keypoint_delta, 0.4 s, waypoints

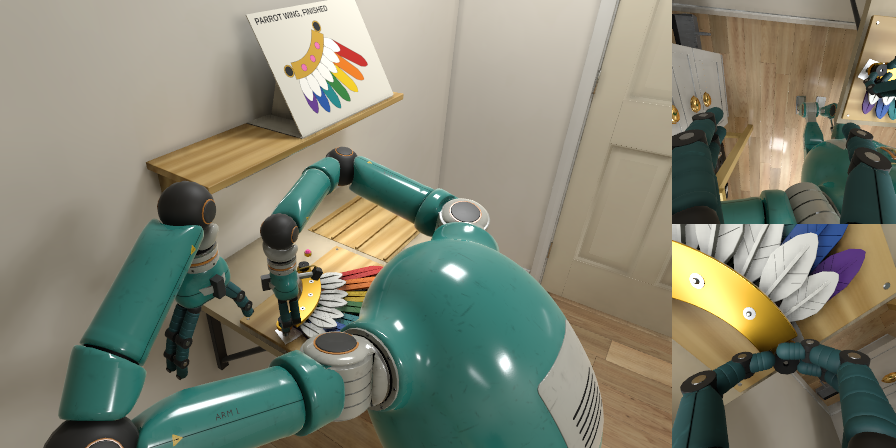R -120 727 761, -1 100 0, 31 0 -95, 11, tips 0 -17 130, 12 2 126, -12 20 133. L -202 538 531, 0 100 0, 58 0 82, 126, tips 0 75 145, 12 -74 147, -12 -74 147. Base. Camera 774, -1 53 85, 100 2 0

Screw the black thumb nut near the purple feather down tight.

R497489498497501504500501494t500497500i500504500m500503500 L499501499500499500500499500 B500500500
